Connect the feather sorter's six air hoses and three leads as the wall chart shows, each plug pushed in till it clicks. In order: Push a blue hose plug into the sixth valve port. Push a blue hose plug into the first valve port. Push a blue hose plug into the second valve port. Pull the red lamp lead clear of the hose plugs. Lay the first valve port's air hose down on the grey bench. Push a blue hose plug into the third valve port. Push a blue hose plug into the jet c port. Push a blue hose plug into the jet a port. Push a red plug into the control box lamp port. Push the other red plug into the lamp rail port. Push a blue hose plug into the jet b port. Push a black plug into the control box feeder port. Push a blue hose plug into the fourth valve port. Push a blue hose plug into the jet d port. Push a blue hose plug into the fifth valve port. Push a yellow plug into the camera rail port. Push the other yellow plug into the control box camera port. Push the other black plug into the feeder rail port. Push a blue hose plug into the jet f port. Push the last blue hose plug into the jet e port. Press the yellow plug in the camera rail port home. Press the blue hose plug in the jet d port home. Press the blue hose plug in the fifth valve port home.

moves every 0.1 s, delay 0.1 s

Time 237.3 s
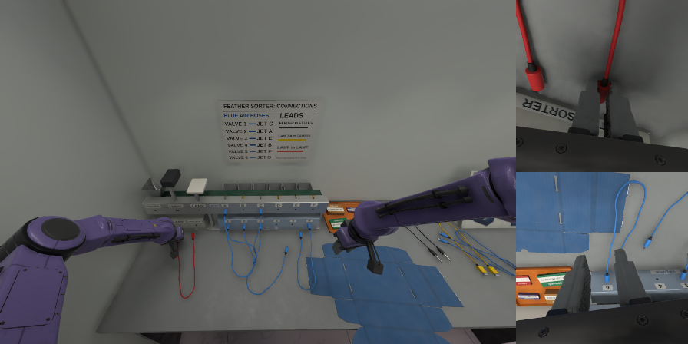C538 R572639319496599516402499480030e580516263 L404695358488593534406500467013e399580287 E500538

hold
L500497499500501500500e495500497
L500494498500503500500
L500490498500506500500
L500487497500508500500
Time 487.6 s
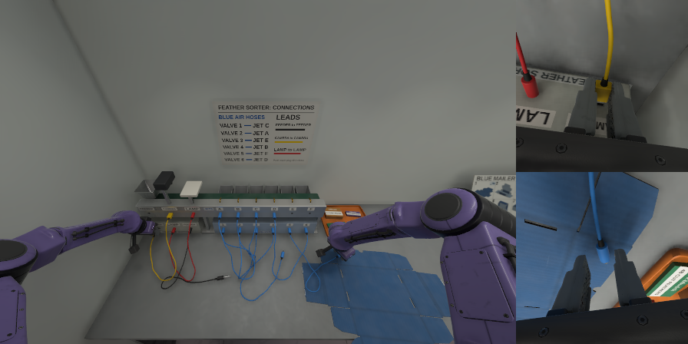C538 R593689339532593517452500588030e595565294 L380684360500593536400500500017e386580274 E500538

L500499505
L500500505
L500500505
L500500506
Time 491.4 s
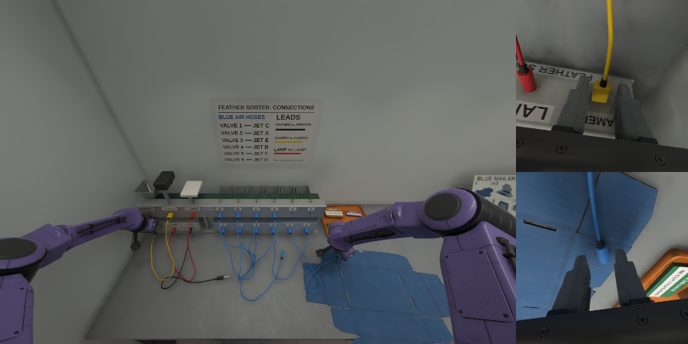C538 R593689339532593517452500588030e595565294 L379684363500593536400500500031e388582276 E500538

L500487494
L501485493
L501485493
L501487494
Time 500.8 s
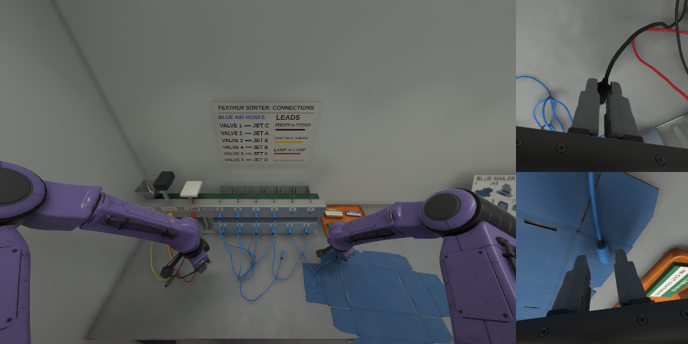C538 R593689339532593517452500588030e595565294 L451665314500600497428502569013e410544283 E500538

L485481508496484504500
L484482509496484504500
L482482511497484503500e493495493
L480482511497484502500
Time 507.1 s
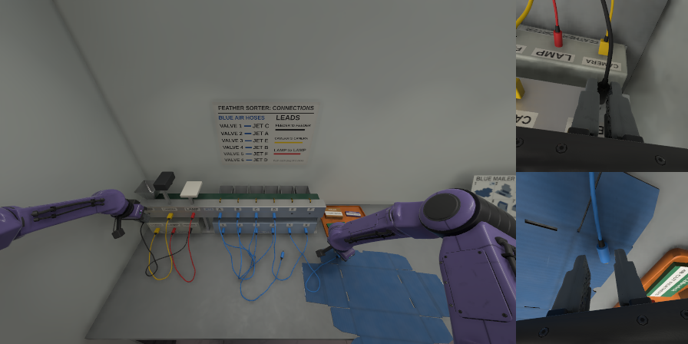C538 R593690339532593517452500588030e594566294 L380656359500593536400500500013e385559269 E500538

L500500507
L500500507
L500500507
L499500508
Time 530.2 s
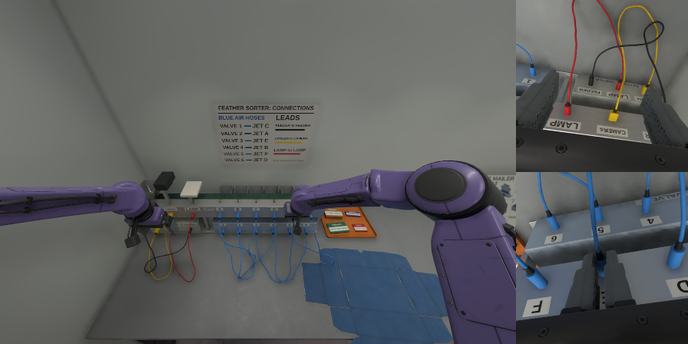C538 R541657364499593536400500499012e579550295 L417635331501599516400501500094e394532258 E500538

R499500505
R499500506
R499500507
R499500507
R499500508
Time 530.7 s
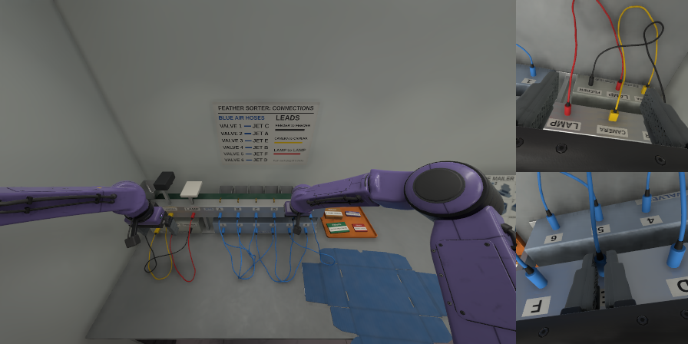C538 R540657364500593536400500499012e579551295 L417635331501599516400501500094e394532258 E500538

R499500509
R499500509e501504501
R499500509
hold
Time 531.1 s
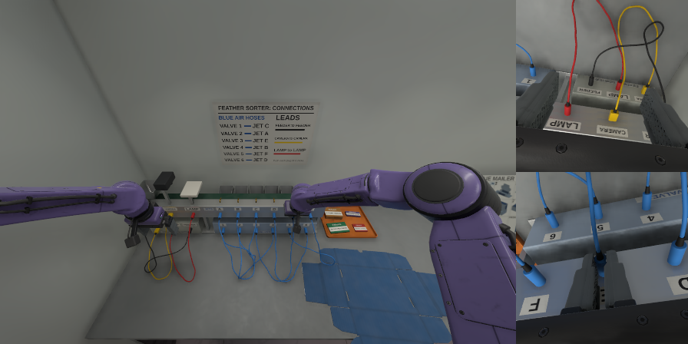C538 R540656365500594535400500499012e579551295 L417635331501599516400501500094e394532258 E500538

hold
hold
hold
R499500506
R499500504
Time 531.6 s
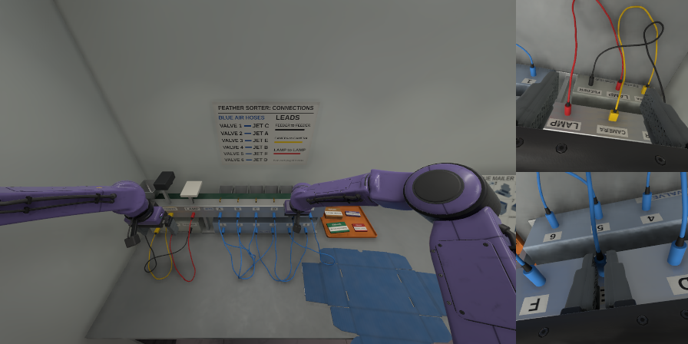C538 R540656365500594535400500499012e580552296 L417635331501599516400501500094e394532258 E500538

R499500502
R499500499
R498500497
R498500496
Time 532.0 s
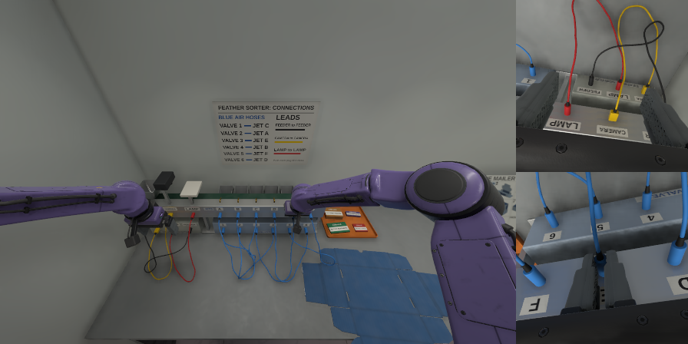C538 R541656364499593536400500499012e579551295 L417635331501599516400501500094e394532257 E500538

hold
hold
R499500496
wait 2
R499500497 L498500503501500500492
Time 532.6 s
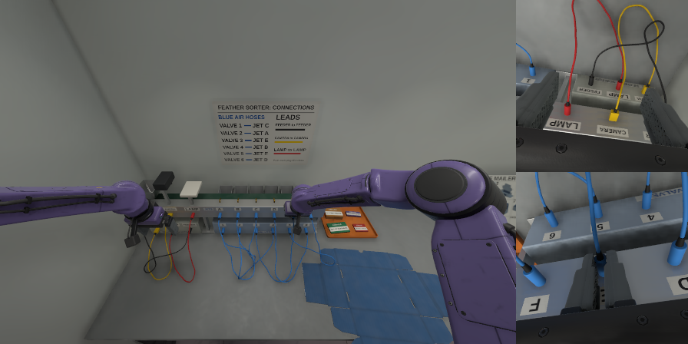C538 R540656364499593537400500499012e579550294 L417635331501599515400501500094e394532257 E500538

R499500498499500500518 L496500508503500500477
L494502514504500500500
R499499498 L492504519505501500484
R501495496 L489507524506501500500
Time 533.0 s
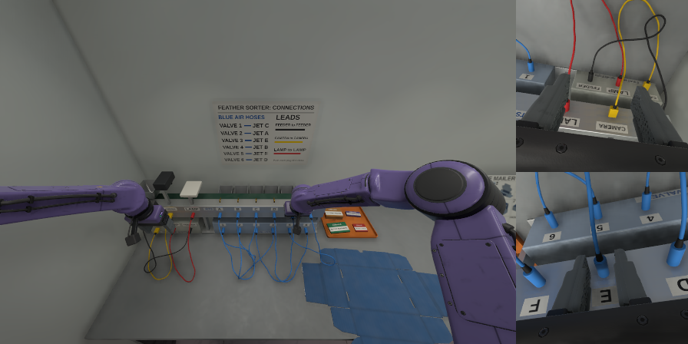C538 R540656364500593537400500499030e579550294 L416635334501598518400501500071e394533258 E500538

R502490494 L487509527507500500488e495512510
R501482491e508486492 L487510528508500500500
R497478490 L488511526507500500493
R485483492 L489513525507500500500
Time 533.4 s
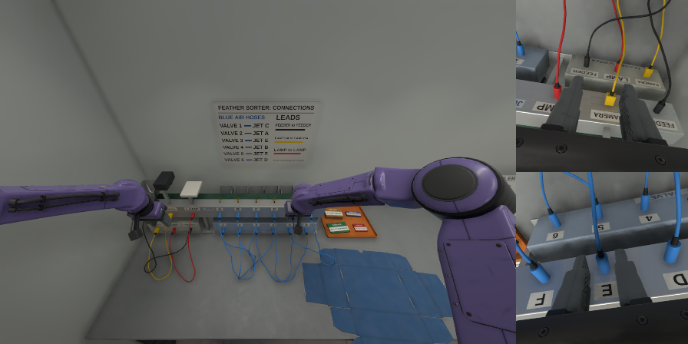C538 R541653362499593537400500499030e580547292 L411639343501597526400500500043e393537262 E500538

R472492496 L489514525507500500500
R463499500e477503506 L490516526506500500500
R461502502500499500500 L490517526505500500500
R467503502 L493516522504500500500
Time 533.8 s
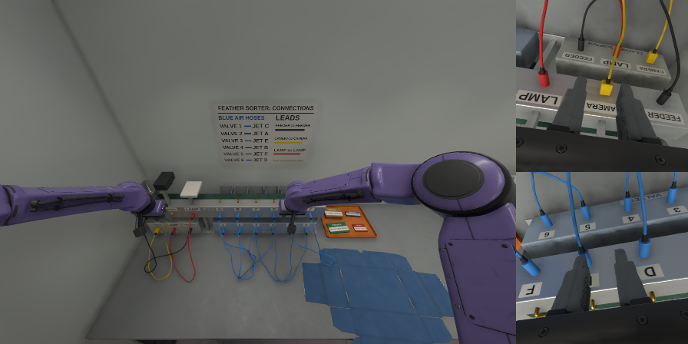C538 R532649360499593537400500499030e576545293 L407644352501594533400500501036e393543268 E500538

R474505501 L495513518504500500497
R482505501 L497510513
R487505501 L498507509502500500500
R492504500 L499504505
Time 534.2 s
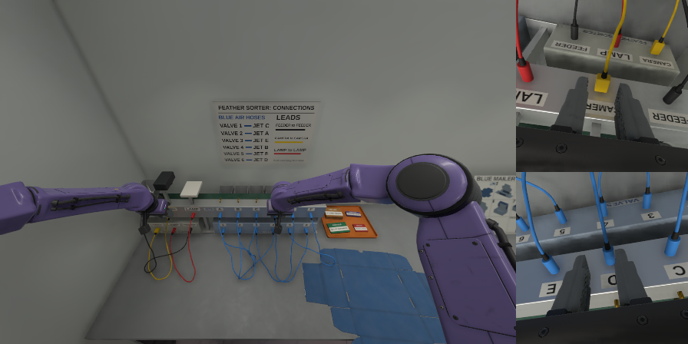C538 R522650361499593537400500498030e569547294 L405649359501593537400500501033e394548272 E500538

hold
hold
hold
hold
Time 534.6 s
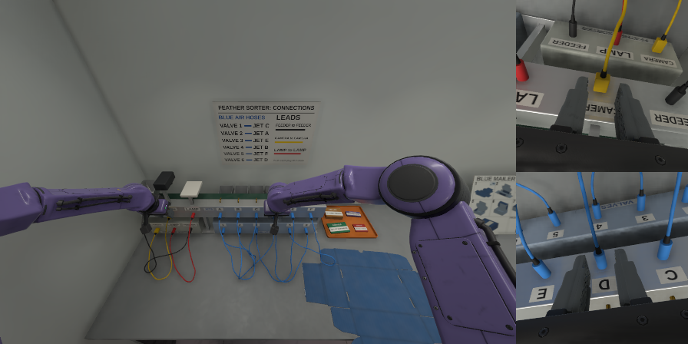C538 R520651361499593537400500498030e567548295 L405650360501593538400501501033e394549273 E500538

L500500500
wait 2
R500502501500500500503 L500502501
R501504502 L500504501500500500503
R501508504500500500495 L500508502
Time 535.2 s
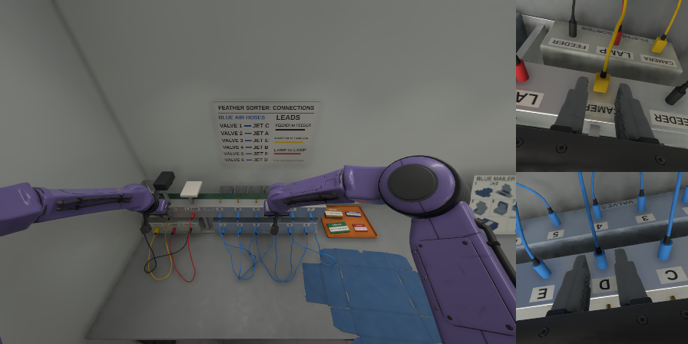C538 R520652361499593537400500498033e567548295 L405650361501593538400501501033e394549273 E500538

R502510505 L500511503
R501511505 L500512504500500500495
R501510505 L500512503
R501508504 L499508503
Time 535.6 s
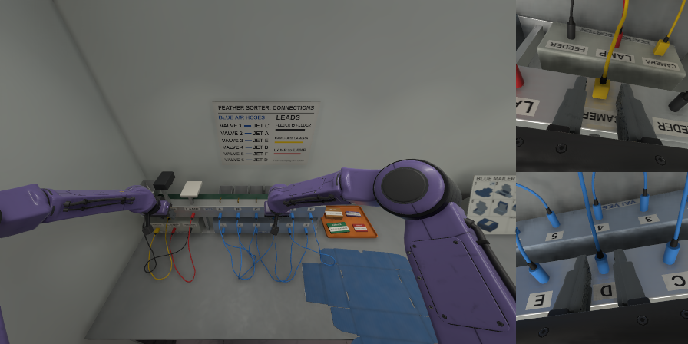C538 R521655362499593537400500498028e566551296 L405654362501593538400501501033e395551276 E500538

R501506503 L499506502e499506502
hold
R500501500500500500503
hold
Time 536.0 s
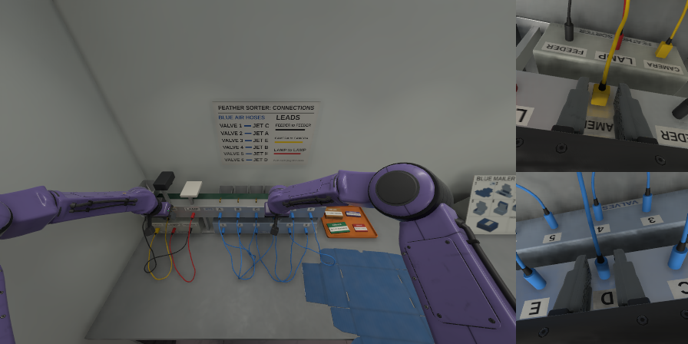C538 R521657364499593537400500498028e565553297 L404656363501593538400501501031e395553277 E500538

R500500500500500500469 L500500500500500500469
hold
hold
hold
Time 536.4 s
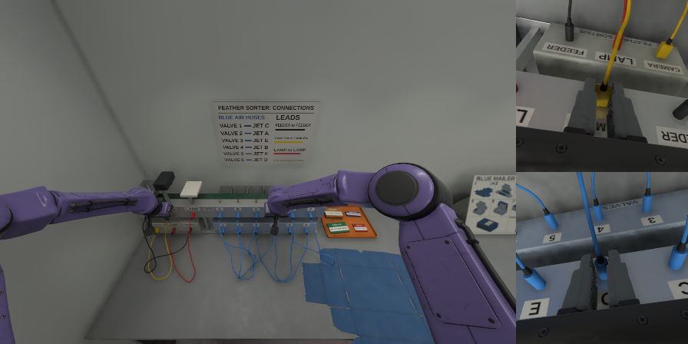C538 R521657364499593537400500498013e565553297 L404656363501593538400501501017e395553277 E500538

hold
hold
R500500502 L499500501
R500499503 L499501502
R500499504 L499501504
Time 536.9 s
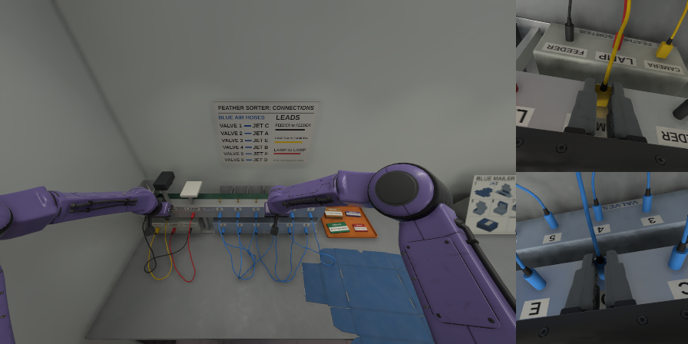C538 R521657364499593536400500498013e565553297 L404656363501593537400501501017e394553277 E500538

R500499505 L499501505
R500499506 L499501506
R500499508e503504501 L499501507
R500499509 L499501508
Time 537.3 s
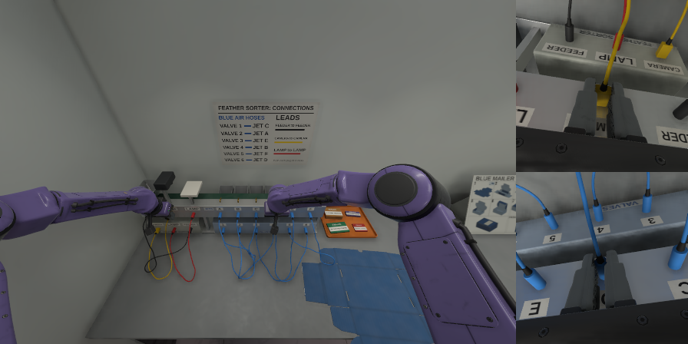C538 R520657365499593536400500498013e565554298 L404656364501593537400501501017e394554278 E500538

R500500510 L499501509
R500500511 L499501509
R500500512 L500500510
hold
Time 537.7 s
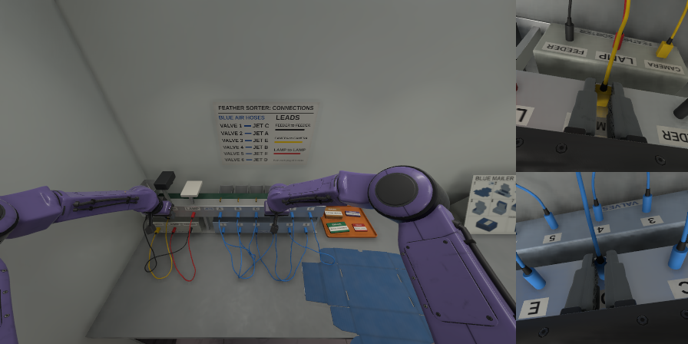C538 R521657366499594535400500498013e566555300 L404656365501593537400501501017e395555279 E500538

hold
L500501511
R500500513 L500501512
L500500514
R499500514 L499500515
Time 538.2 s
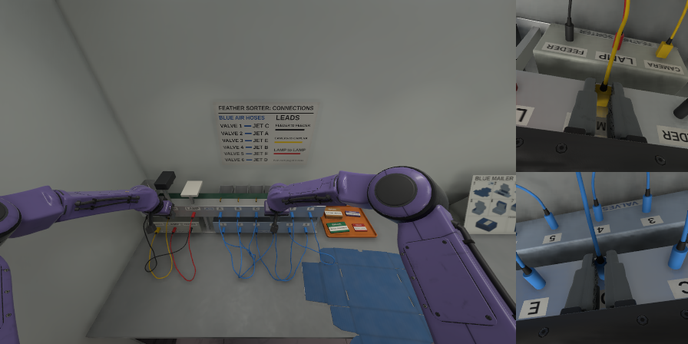C537 R521657366499594535400500498013e566556300 L404656365501593536400500501017e395555280 E500538

R499500515 L499500516
L499500517
hold
hold
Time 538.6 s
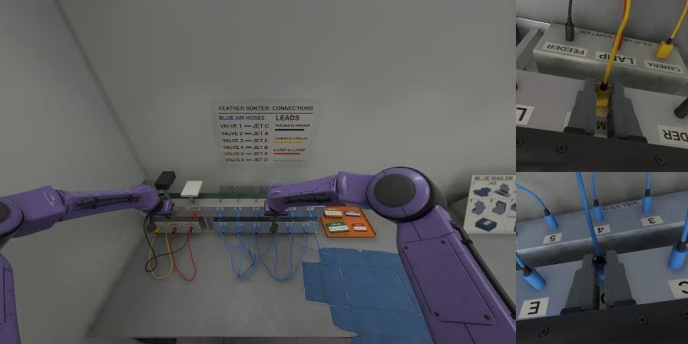C537 R520657367499594535400500498013e566556301 L404656366501593535400501501018e395556281 E500538

hold
R500500514 L500500513
R500500511 L500500511
R500500509 L500500508503500500500
R500500507 L500500506
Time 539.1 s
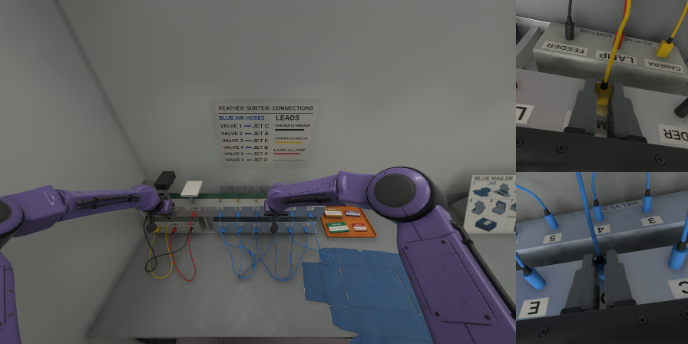C537 R521657366499594535400500498013e566556300 L404656366501593536400501501017e395556281 E500538

R500500505 L500500504
R500500503 L500500502
R501500501 L500500500
R501500499 L500501498
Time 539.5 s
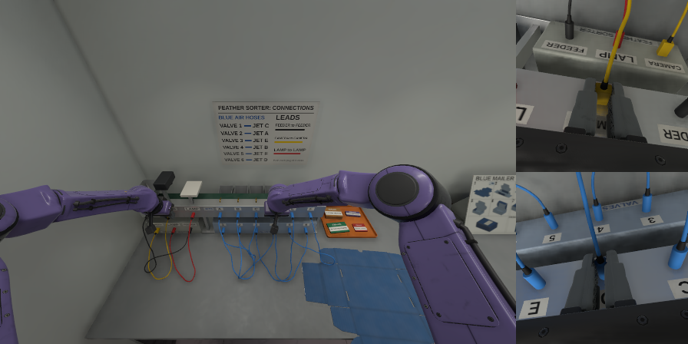C538 R521657364499593536400500498013e566554298 L404656364501593537400500500017e395554278 E500538

hold
hold
hold
R501499498
R500499497 L500501497
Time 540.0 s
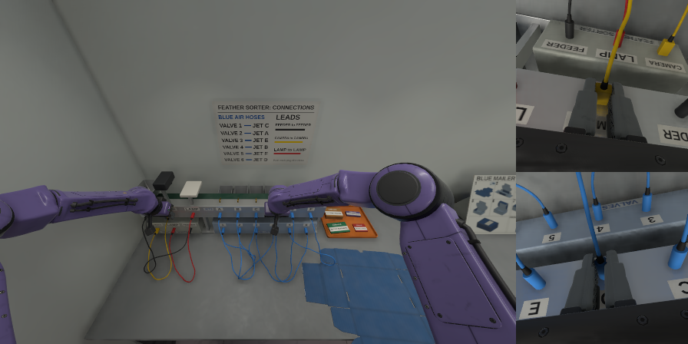C538 R521657364499593537400499498013e566553297 L404656363501592538400501501017e395553277 E500538

R500499496
R500499495
hold
hold
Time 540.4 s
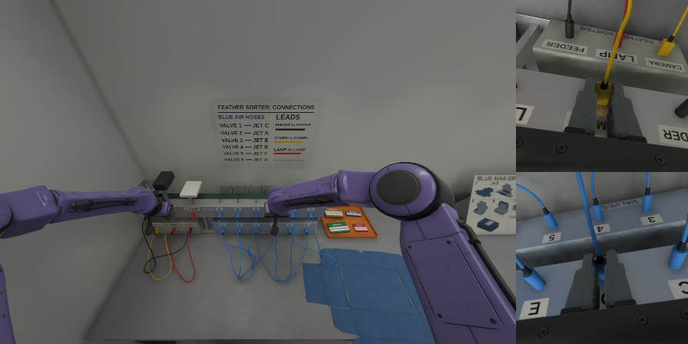C538 R521657363499593537400499498013e565553296 L404656363501592539400501501017e395553276 E500538

R499499498 L500501498
R499499500499500500517 L499501500499500500515
R499499501
hold
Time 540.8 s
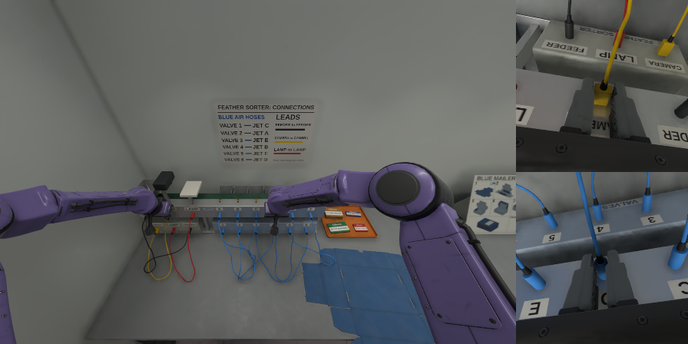C538 R520657363499593537400500498029e565553297 L404656363501592538400500501032e395553277 E500538

L501500501
R500500500 L501499500
R500495496 L501494496
R499489491 L500488492
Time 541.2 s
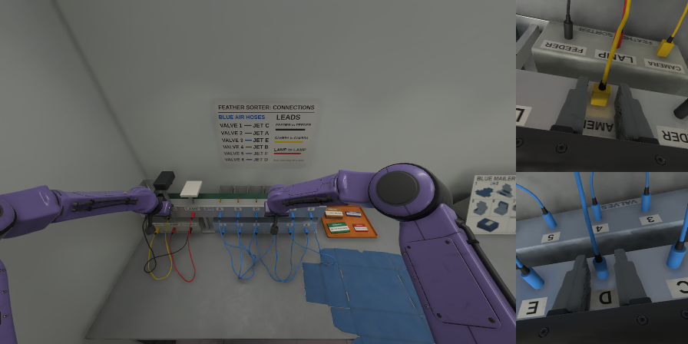C538 R520657364499593536400500498030e566553297 L404656364501593538400501501032e395553277 E500538

R499481488e506484494 L499481488e494486486
R501477486 L500475486500500500505
R507477482 L502473482
R514482476501500500500 L505473478498500500500e494479479
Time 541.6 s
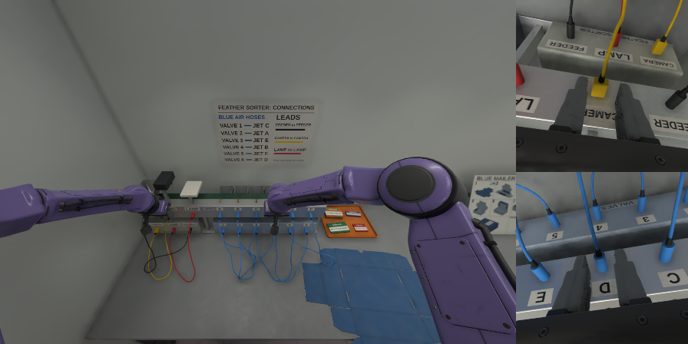C538 R520651360499593537400499498030e567548295 L404651360501593538400501501037e394549273 E500538

R520487474502501500500 L507476473496500501500
R524490474503500500500e513475483 L508478470495500501508
R526493475503500500500 L510482468494500500500
R528494476503500500500 L511484467493500500507e497485479
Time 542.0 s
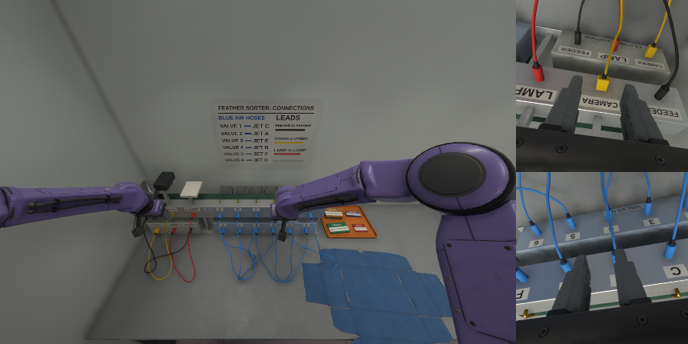C538 R526646352499592539400499498030e571538289 L406642351500594535400500501045e392541265 E500538

R529496476503501499500 L513487466492500500500
R529497477503501499500e513484483 L513490466492500500505
R526499479503500500500 L513493469492500500500
R522499483502500500500 L511496473493500500503
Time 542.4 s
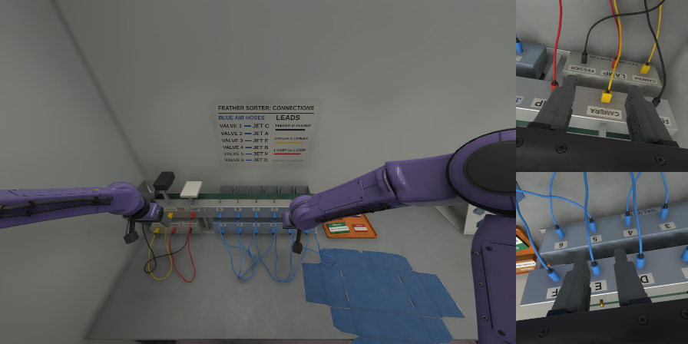C538 R537644343499590543400500499030e576531283 L411637339500596527400500500057e392535258 E500538

R517500488502500500500 L509497480494499500500
R512500493 L506499485495499500500
R507500496 L503500492
hold
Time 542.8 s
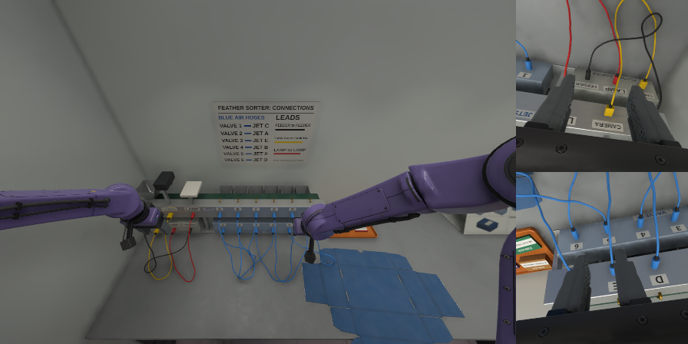C538 R544644338499589546400499498030e581529279 L414635331500598520400500500060e393532255 E500538

hold
R500500500
hold
R501501500
R504504499503500499500
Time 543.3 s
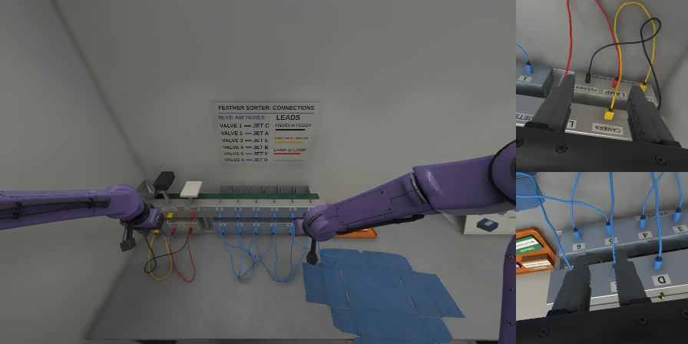C538 R545644338499589545400500498030e582528278 L415635330500598519400500500060e393532255 E500538

R507508498506500499500
R511514495509500500500
R514518495512500500503
R517522496515500501500
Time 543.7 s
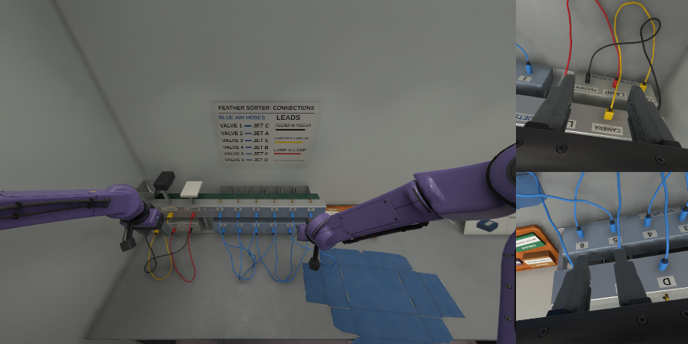C538 R548647337500585552400500498031e585531280 L415635330500598519400501500060e394532255 E500538

R517525499517500501495
R514529500517500501500
R510531502516500500500e528557514
R506532507514500500500
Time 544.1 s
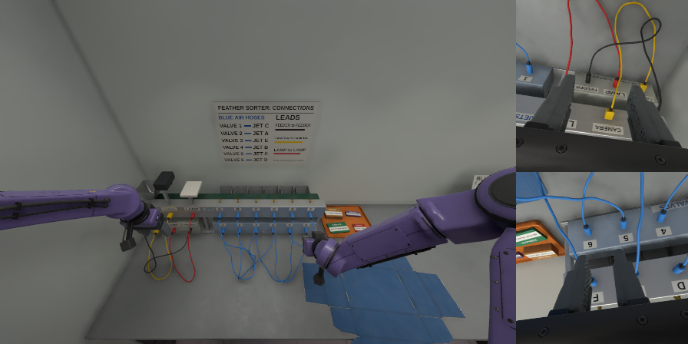C538 R553657337499573568400500498028e597546285 L414635330500598519400500500060e393532255 E500538

R504531513512500500500
R501529518509500500500
R498527521507500500500
R497523522505500500500
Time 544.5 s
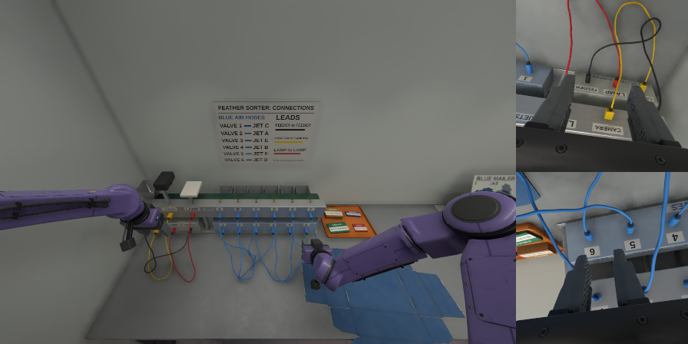C538 R554668341499563578400499499028e601563290 L415635330500598519400500500060e393532255 E500538

R497519521504500500500
R497513517
R497509512
R498504507
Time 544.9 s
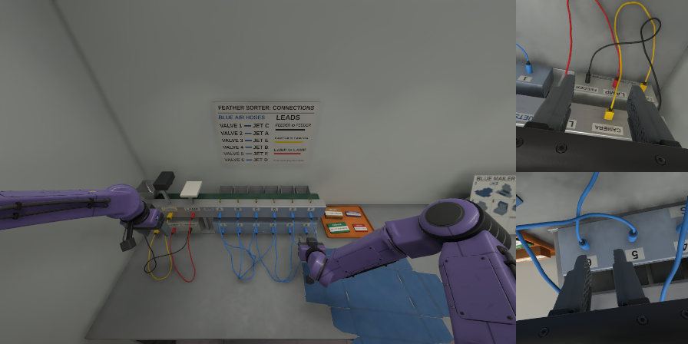C538 R553675348499559580400500499028e598572294 L415635330500598519400500500060e393532255 E500538

hold
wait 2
R499501502
R498503504
R496505507500499499500
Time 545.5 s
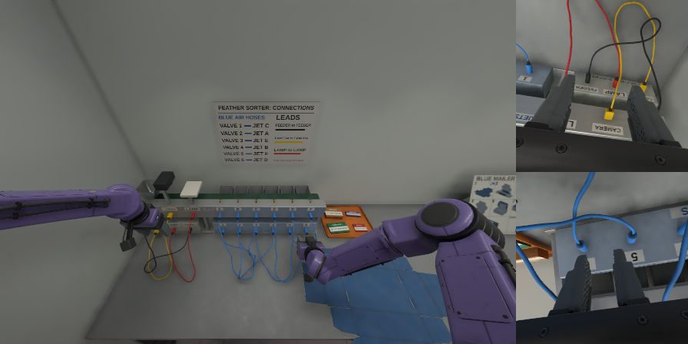C538 R552675350499559580400499499028e596573294 L415635330500598519400500500060e393532255 E500538

R495506509
R493506512
R492506513
R490506513
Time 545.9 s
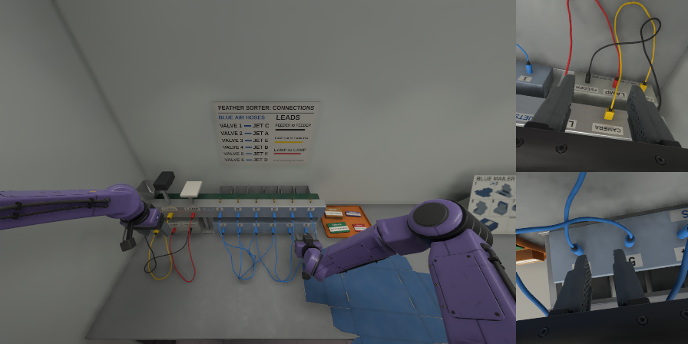C538 R551677353499559580400500498028e594574296 L415635330500598519400500500060e393532255 E500538

R488506511
R487505511
R486504509
R487503508
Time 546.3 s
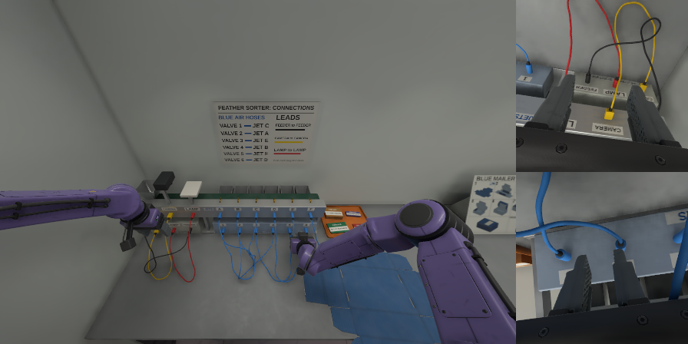C538 R547680358499559580400500498028e589577298 L415635330500598519400500500060e393532255 E500538

R488502506
R491501504
R493501502
hold
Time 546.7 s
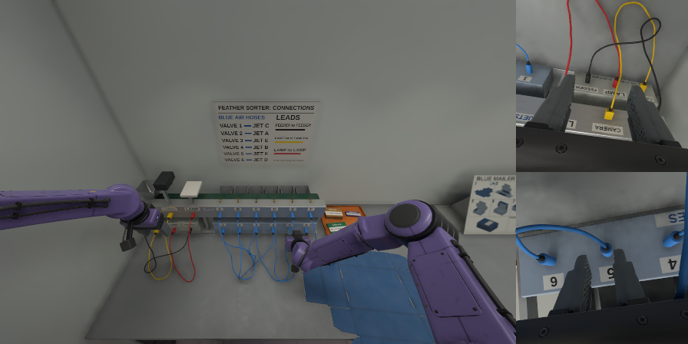C538 R542681360498559580400500498028e585579299 L415635330500598519400500500060e393532255 E500538

hold
hold
R500502502
R500504504500500500503
R499507506500500500503
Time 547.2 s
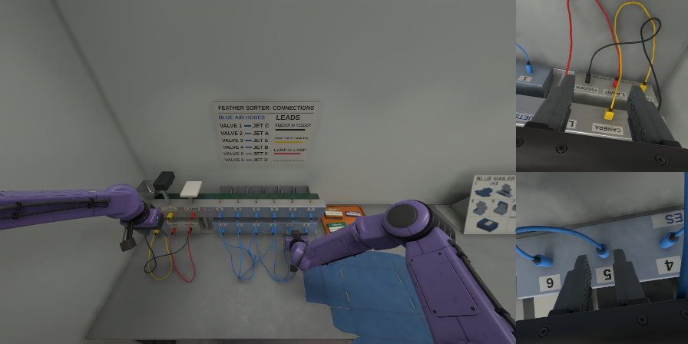C538 R541681361498559580400500498028e585579299 L415635330500598519400500500060e393532255 E500538

R498508508500500500494
R498509509
R499508509
R500506507
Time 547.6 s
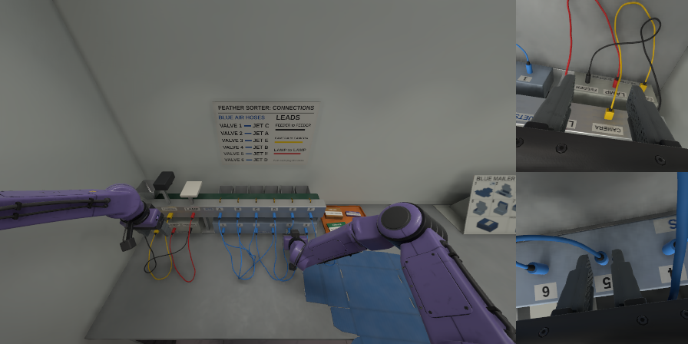C538 R541684363499559580400500498024e583582300 L415635330500598519400500500060e393532255 E500538

R500505505
hold
R500501501500501501500
hold
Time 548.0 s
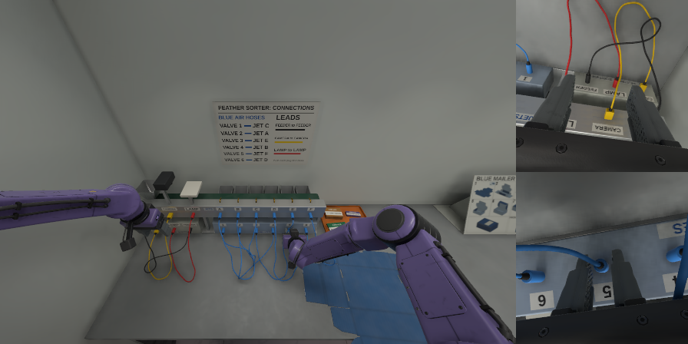C538 R541686365498559580400500498024e581584300 L415635330500598519400500500060e393532255 E500538

R501500500500500500476
hold
hold
hold
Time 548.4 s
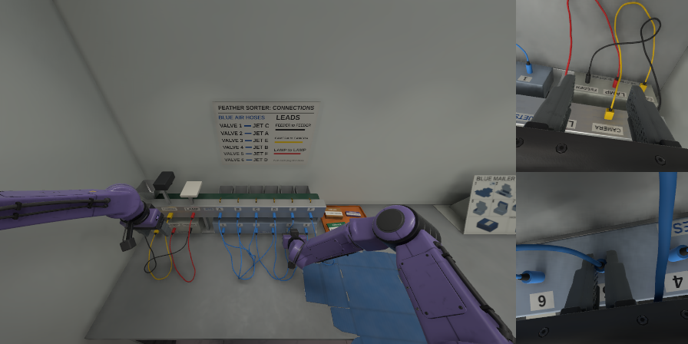C538 R541686365498559581400500498013e581584300 L415635330500598519400500500060e393532255 E500538

hold
R500500500
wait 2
R500500501
R500501502
R500501503
R500501504
R500501505
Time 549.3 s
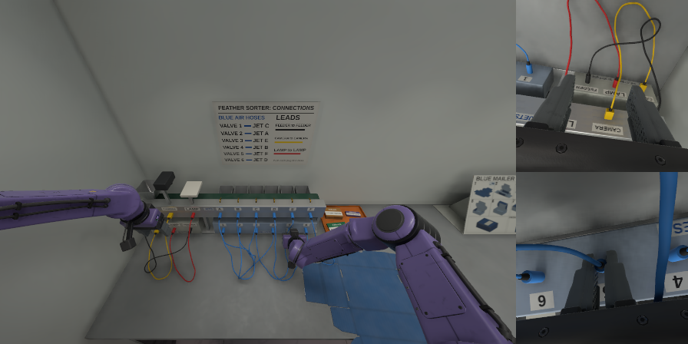C538 R541686366498559581400500498013e581584300 L415635330500598519400500500060e393532255 E500538

R500501506
R500501507
R500500508
R500500508
R500501508
